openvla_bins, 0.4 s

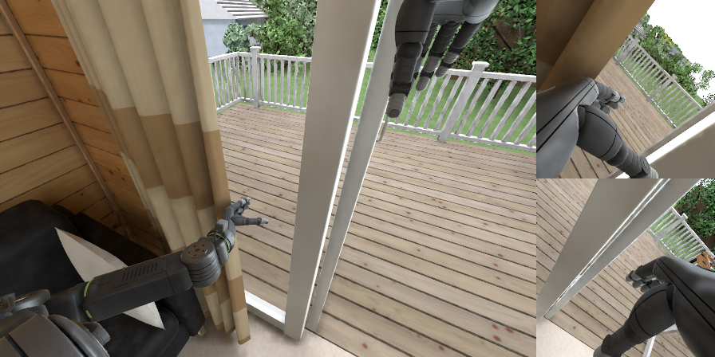R 137 -91 237, 0 80 60, 46 -53 71, 81, tips 13 -10 103, 18 89 104, 3 89 105, -11 90 102, -24 88 86. L -35 87 609, 85 -18 50, 52 45 -73, 81, tips 13 10 103, 18 -89 104, 3 -90 105, -11 -90 102, -24 -88 86. Camera 1490, 0 -80 -60

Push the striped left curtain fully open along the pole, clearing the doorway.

128 128 128 128 128 128 255 128 128 128 128 128 128 128 128 128 128 128 128 128 128 128 63 106 158 128 118 123 255 128 128 128 128 128 128 128 128 128 128 128 128 128 128 128
